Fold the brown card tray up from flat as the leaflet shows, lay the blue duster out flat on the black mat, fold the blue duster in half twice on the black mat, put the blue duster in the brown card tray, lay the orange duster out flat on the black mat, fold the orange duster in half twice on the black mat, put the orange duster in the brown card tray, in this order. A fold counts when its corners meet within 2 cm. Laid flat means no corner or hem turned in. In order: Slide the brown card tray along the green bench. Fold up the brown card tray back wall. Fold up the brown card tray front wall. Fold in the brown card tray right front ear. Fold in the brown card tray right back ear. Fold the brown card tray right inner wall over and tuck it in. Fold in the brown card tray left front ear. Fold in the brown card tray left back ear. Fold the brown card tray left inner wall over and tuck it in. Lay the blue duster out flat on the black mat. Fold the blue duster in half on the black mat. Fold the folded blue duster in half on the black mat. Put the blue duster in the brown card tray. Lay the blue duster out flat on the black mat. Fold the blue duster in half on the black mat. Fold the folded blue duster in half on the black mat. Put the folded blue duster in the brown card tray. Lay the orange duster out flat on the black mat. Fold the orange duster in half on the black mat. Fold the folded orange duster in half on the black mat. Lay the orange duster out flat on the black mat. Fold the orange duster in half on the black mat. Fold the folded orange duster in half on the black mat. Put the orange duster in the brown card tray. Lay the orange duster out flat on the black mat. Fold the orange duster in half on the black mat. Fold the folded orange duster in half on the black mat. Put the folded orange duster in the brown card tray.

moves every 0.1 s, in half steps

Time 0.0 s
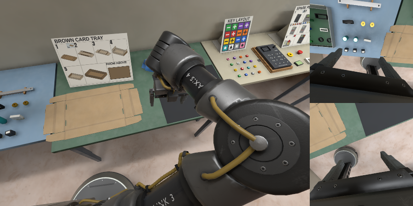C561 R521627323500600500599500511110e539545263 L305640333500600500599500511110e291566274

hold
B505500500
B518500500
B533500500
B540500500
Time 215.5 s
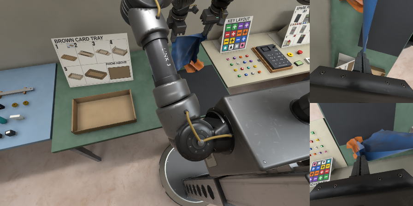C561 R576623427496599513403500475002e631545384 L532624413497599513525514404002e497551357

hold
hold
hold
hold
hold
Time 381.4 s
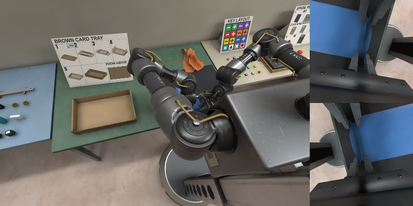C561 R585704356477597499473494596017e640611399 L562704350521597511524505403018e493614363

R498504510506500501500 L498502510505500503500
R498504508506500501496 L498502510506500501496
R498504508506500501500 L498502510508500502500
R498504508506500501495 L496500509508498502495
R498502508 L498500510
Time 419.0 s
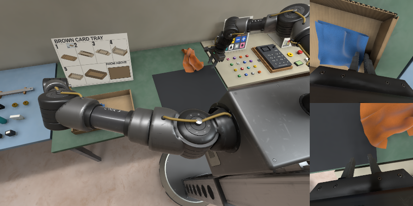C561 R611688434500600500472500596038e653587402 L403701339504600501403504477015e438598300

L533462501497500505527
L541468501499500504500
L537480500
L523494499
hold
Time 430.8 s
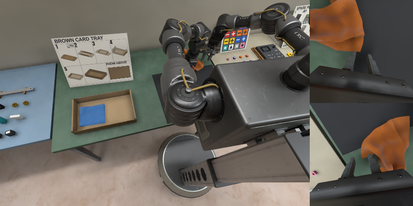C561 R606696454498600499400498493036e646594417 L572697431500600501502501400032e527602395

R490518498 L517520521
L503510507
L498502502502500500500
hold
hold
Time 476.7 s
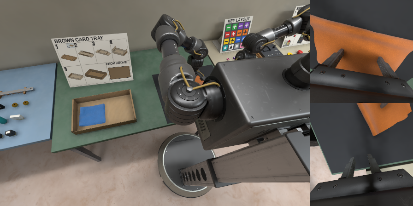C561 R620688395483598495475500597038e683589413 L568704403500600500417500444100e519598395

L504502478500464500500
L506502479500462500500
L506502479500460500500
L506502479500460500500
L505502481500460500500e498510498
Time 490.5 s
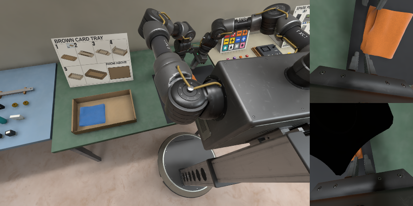C561 R577691431475597492475502597017e645594417 L548692422501600498525498403017e505592393

R502502486506496489496e476484498 L478494476500500500504e471486493
R502502476509492483500 L464490460
R503502468512490478500 L458490446502500498506
R504508464513488474500 L465490433501498496500
R504514466512490476497 L476492427501496494513
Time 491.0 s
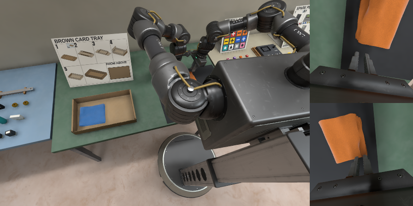C561 R578693425490600498469499595013e636590415 L541691411502600499525499403017e493589389

R503526470509492481500 L491496423501496494500
R506536477506496489500 L501500423503496492516
R505534485 L507500422503496492500
R504528490 L509500424501496492503e472506485
R501526494 L509500437501496494500
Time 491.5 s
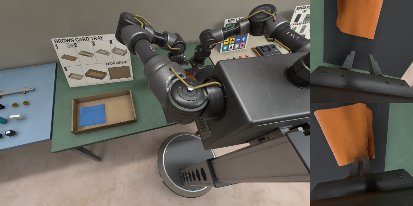C561 R579700420499600502466498594009e629594413 L540690392508600502528499404040e482591384

R500526498 L506500452501498494500
R500524500 L505502472
R500518500500500500507
R500510502
R499504504498500500513
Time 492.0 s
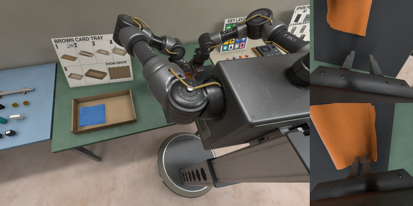C561 R579704420499600502466498594009e628598413 L541690386510599502529499404040e480592383

R497504506
R497504508498500500508
R497504508
R497504508500500500507
R496504510
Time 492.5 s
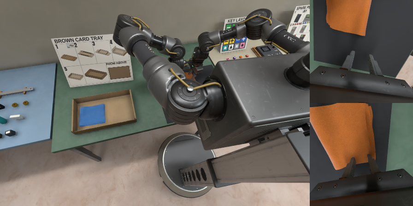C561 R578704421499600501466499594035e627598412 L541690386510599502529499404040e481592383

R496504510498500500508
R498504510
R499504508500500500507
R499504508500500500500
R499504508
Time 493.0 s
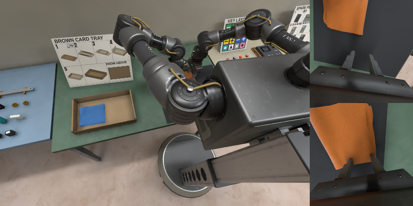C561 R578704423499600501465499594050e626598412 L541690386510599502529499404040e481592383

hold
R500504502
hold
hold
R500494500
R502484500e500480502
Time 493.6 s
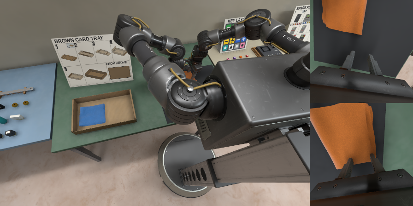C561 R577703424499600501465499594050e626598412 L541690386510599502529499404040e480592383

R508468503
R515456505
R533450508
R543452511
R535468510
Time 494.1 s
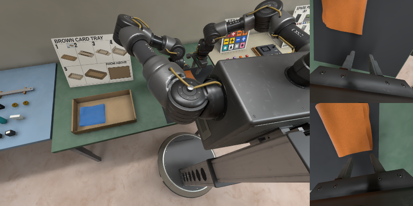C561 R584693426499600501466499594050e633589415 L541690386510599502529499404040e481592383

hold
hold
hold
hold
R512492498 L509500506500498502500
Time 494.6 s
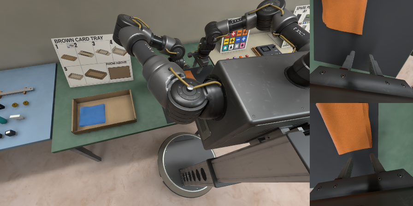C561 R585692426500600501465499594050e635588415 L541690386510599502529499404040e481592383

R529482497 L520502512
R548470494 L533506520501496504500
R559464490 L541508523501496506500
R565462485 L546508526501496508500
R566464481e564462503 L546508526499496508500
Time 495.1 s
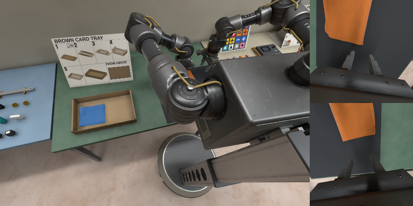C561 R596685424499600501466499594050e647582417 L549692391506600502532500405040e491593388

R567468475 L546510526499496508500
R568470471 L544510526501496506500e565502521
R566470469498500500500 L544508526501498506500
R566472469 L545510524501498504500
R555478473496500497500 L547512524499498504500
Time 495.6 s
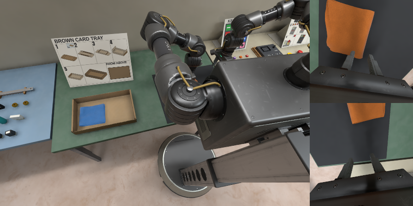C561 R614677416499600501466499594050e664574416 L561695398500600502535502406040e507595393

R540484480 L547512524
R520492489 L545518522
R509498495500500500500 L539524519502500500500
L526526513
R500500500 L513526504
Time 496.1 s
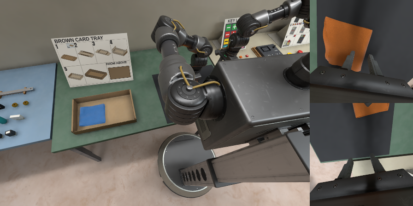C561 R618676415500600500465500594050e669572415 L570699402499600502535502406040e519599395

L504524501
L500520500
L498518500
L498514500
L500510500
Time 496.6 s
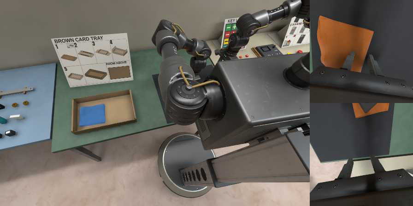C561 R618676415500600500465500594050e669572416 L571704402499600502535503406040e520603394

L500508500
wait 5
R500500502
hold
hold
hold
L498506500498500500494
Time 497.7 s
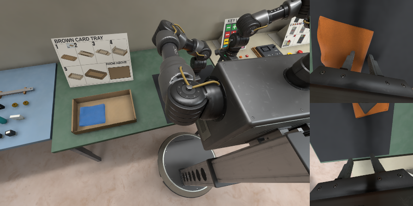C561 R618676415500600500465500594050e669572416 L571704402499600503535503406040e520603394

L497506504498500500490
L497506506
L497506504500500500494
L497506506
L495506505500500500495
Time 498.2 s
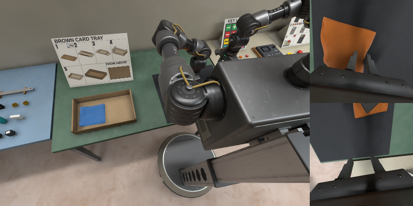C561 R618676415500600500465500594050e669572416 L571704403499600504535504406025e520603394

L495506507
L495506505498500500494
L495506505e504496501
L495506505498498500494
L495506507
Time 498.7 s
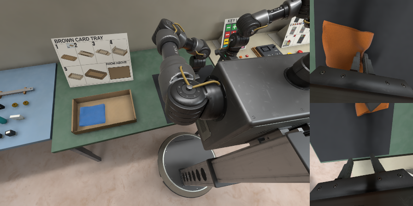C561 R618675415500600500466500594050e669572416 L570704405499600503535503406010e520602394

L497506508498500500497
L497506508
L497506508498500500500
L497506508500500500500
L495506507502500500500
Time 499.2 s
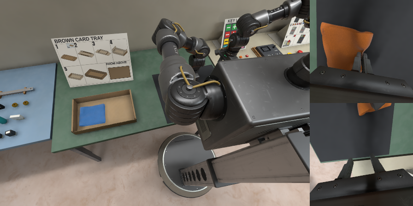C561 R618676415500600500465500594050e669572416 L569704406499600502535502406006e520602394

hold
hold
L498506502
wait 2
L498500502
L498492502
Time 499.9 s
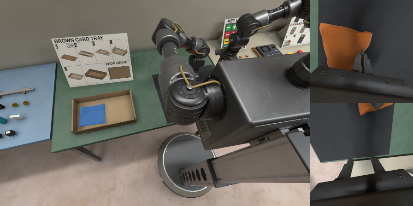C561 R618676415500600500465500594050e669572416 L569704407499600503535503406004e520602394

L498480502
R500500500 L498468500502500500495
L496450499
L494438499504502501500
L490430496504504501500
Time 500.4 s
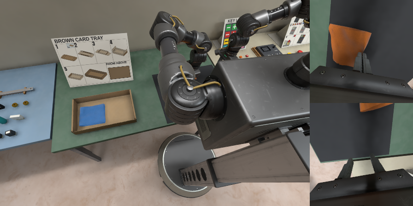C561 R618676415500600500465500594050e669572416 L568693407499600505534505406002e517595395

L487432494504506501500
L482432489502508502500
L480434486502510502500
L477436482504514503500
L471442477504518503500e473442493
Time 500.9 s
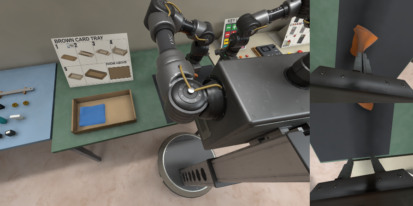C561 R618676415500600500466500594050e669572416 L563677403498600508526509404002e511583394

L464450472502524502500
L459458469500530502500
L453468466500532502500
L449472465500534502500
L449478465498534502500
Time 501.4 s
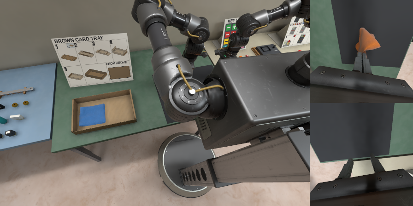C561 R618676415500600500465500594050e669572416 L552667395499600509500509400002e500572391

L449480465498536502500
L451484465498536502500
L451486465498536500500
L451488465498534500500
L451488465498534502500e448484469
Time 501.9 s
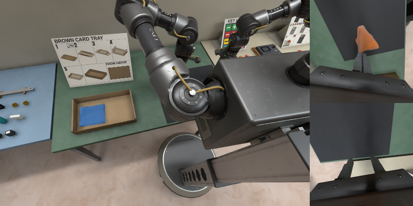C561 R618676415500600500465500594050e669572416 L540664387501600508470508405002e486569385

L451488465498536502500
L451488465498536502500
L451486465498534502500
L451490465498534502500
L451490465498536502500
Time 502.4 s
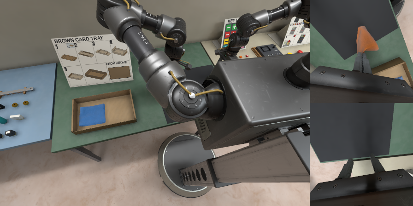C561 R618676415500600500465500594050e669572415 L528661378502600506443506418002e472567376

L453492466498534502500
L460492471498528502500
L471494479498522502500
L484496489
hold
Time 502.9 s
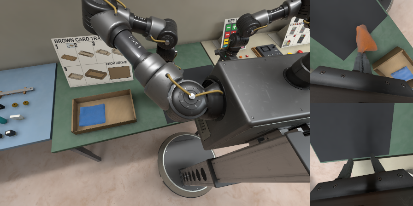C561 R618676415500600500466500594050e669572416 L520659373502600504428505430002e463567368

hold
hold
hold
hold
hold
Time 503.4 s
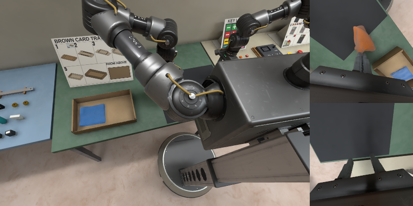C561 R618676415500600500465500594050e669572416 L520659373502600504429504430002e463567368

hold
hold
hold
hold
hold
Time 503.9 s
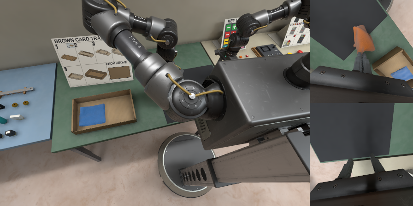C561 R618676415500600500465500594050e669572416 L520659373502600504429504430002e463567368

hold
hold
hold
hold
hold
R492496499499502508503 L506494503500508500500
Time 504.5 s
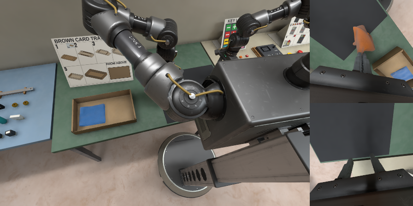C561 R618676415500600500465500594050e669572416 L520659373502600504429504430002e463567368

R484492497497504516497 L511486506500514500500
R475488494496506526500 L516478511500522502500e520474512
R467484492494508534495 L522474512499528504500
R463482492494510537500 L526470515499532504500
R463480494494510537500 L526470515500534502500
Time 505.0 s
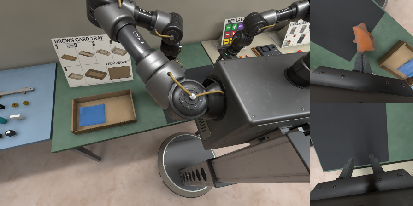C561 R611673413478598497471497596046e680575414 L524654376501600503416503445002e468561371

R461478493494510537500 L526470516500534502500
R459476493494510537500 L524472516500532502500
R459478491493510539500e558534479 L526474516499532504500
R463478494493510539496 L527476519500532502500e535464510
R465478494493508539500 L529476521500532502500
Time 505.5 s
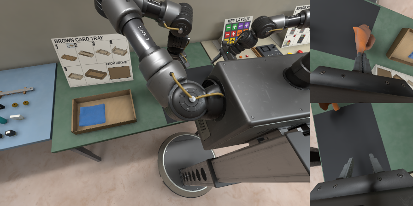C561 R602668412451587495480494598046e694583409 L530648379500600503405501468002e475555374

R465474494493508539495 L529476521502534502500
R463476492494510537500 L529482521500534502500
R463474494494510537500 L529482523500532500500
R463474494495510540500 L528484525500532500500
R464474494495510540497 L530484525500532500500
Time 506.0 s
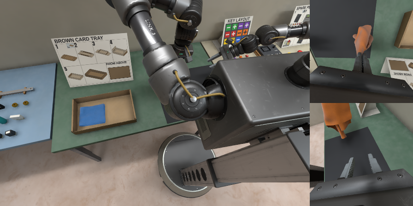C561 R592661410423564496491495599041e704595404 L538643386499600503400500499002e482550377

R466474494494510537507 L532484526500534502500
R466472494493510539500 L534484528502534502500
R466472494493510539500 L532486528502532500500
R466474494494510537500 L532488528500532500500
R472478495495508532500e500544488 L525490520500526500500e529488507
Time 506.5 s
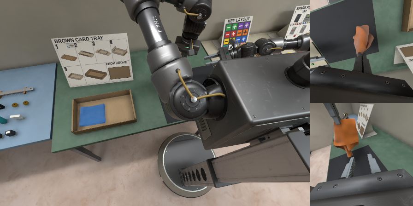C561 R585655409408539500499498600038e707608399 L545639392499600503403498524002e490548380

R480484497496506524503 L518492515500520500500
L511496508
R496496499499502506495 L504498503500504500500
hold
R498500498500500500500
